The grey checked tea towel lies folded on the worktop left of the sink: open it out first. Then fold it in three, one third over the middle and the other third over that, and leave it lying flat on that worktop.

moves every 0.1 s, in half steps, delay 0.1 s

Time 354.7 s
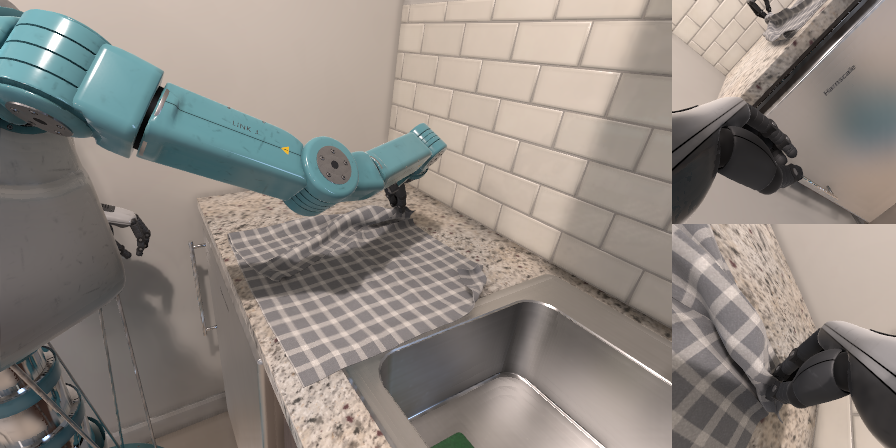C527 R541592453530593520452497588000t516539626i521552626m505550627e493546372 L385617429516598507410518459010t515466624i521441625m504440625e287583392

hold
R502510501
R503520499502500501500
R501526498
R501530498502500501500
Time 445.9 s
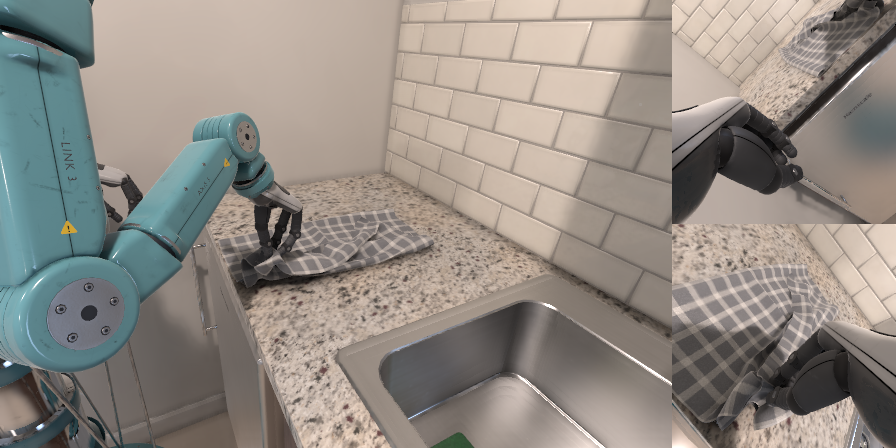C527 R475587389490599492577513563000t513534625i521547624m505550625e441557310 L385593429516598507410518459010t515466624i521441625m504440625e287559393

R488522530504506493500
R488520530504506495500e496506513
R485520527504506495500e509502510
R487520527504506495500e504504512
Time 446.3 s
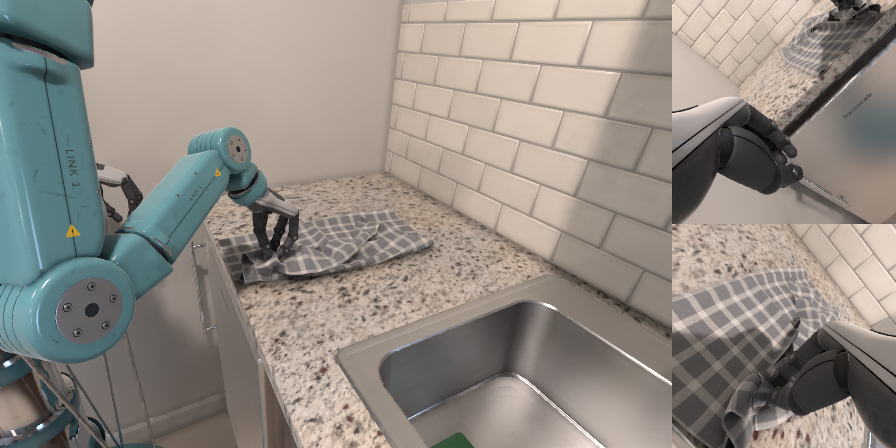C527 R473592396494600495581508559000t513534625i521547624m505550625e438560315 L385593429516598507410518459010t515466624i521441625m504440625e287559393

R485518525503506497500e497506514
R487514521503504497500e501504511
R494508513
R499504504
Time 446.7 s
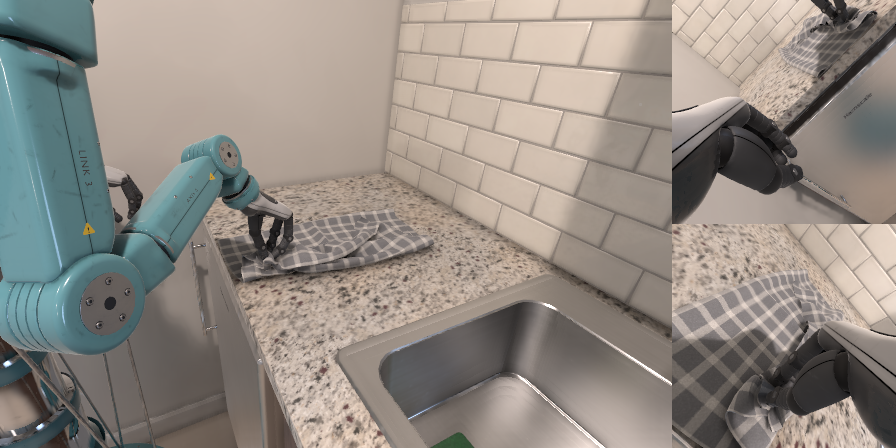C527 R470595401497600498583504555000t513534625i521547624m505550625e438560317 L385594429516598507410518459010t515466624i521441625m504440625e287559393

hold
hold
R508494490
R517486476499496502500
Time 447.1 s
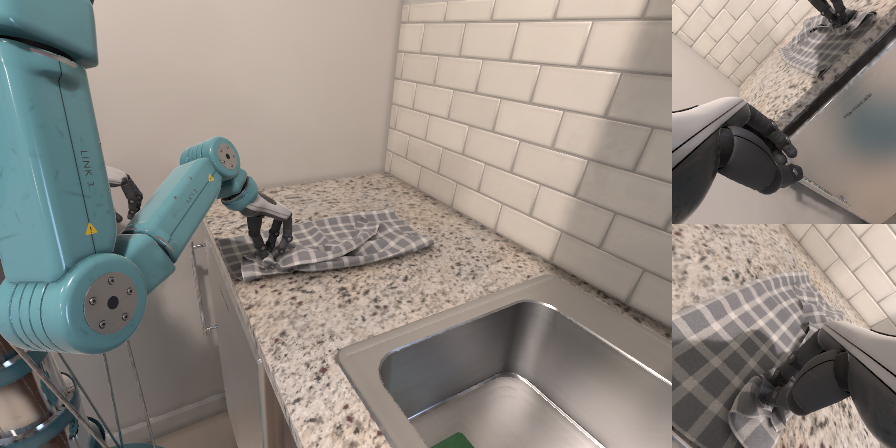C527 R470596401497600498583503556000t513534625i521547624m505550625e439561317 L385593429516598507410518459010t515466624i521441625m504440625e287559393

R525482462499492502500
R530478455499492502500
R532482449499492502500
R532490448500492500500
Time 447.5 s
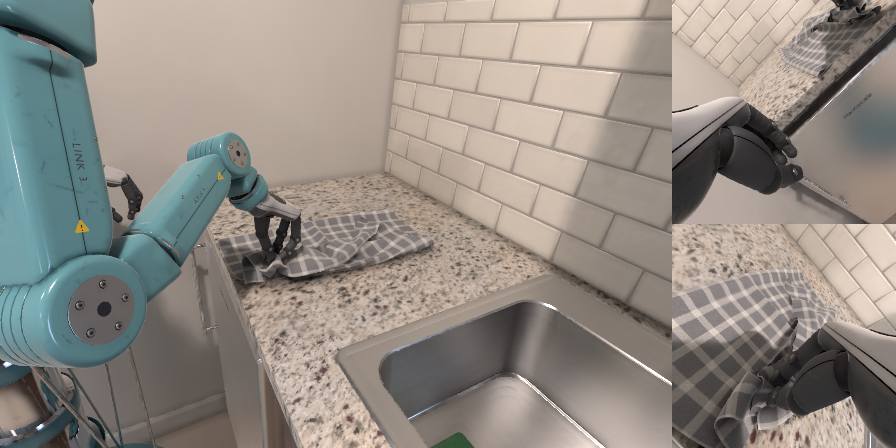C527 R474592394496600498581505559000t513534625i521547624m505550625e442557310 L385593429516598507410518459010t515466624i521441625m504440625e287559393

R533496446501492498500
R531500445501492498500
R531506445501494498500
R530508449501494498500
